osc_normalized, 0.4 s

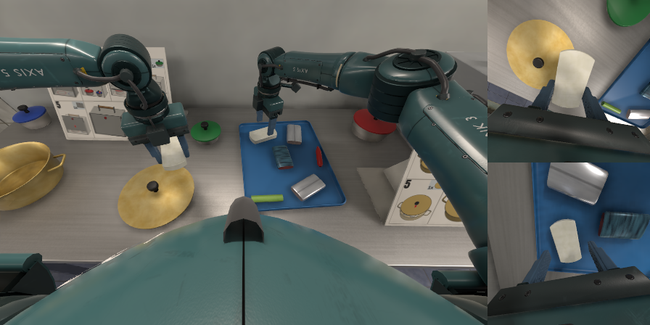R 598 -76 65, -1 -1 -100, -92 -40 1, 72. L 381 171 153, 1 0 -100, 33 -95 0, 52. Base. Head 0 52. Camera 104 0 476, 62 0 -79, 0 -100 0

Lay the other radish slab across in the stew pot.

[0.001, 0.003, -0.047, -0.002, -0.010, -0.019, -0.31, -0.012, 0.029, 0.003, -0.002, 0.006, 0.023, 0.16, 0.000, 0.000, 0.000, 0.000, 0.000]
